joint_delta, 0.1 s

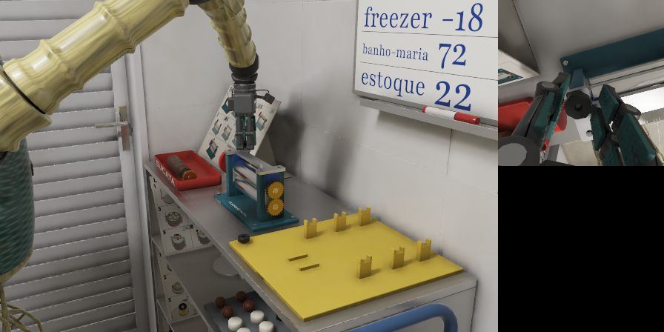R joints 126 8 44 86 134 61 89, 798 51 175, 0 -1 -100, -62 -79 1, 37. Torso joints 695. Base. Camera 88 -1170 546, 48 82 -30, 86 -51 -2

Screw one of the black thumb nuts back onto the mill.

R468529553499444533256500 B500500500
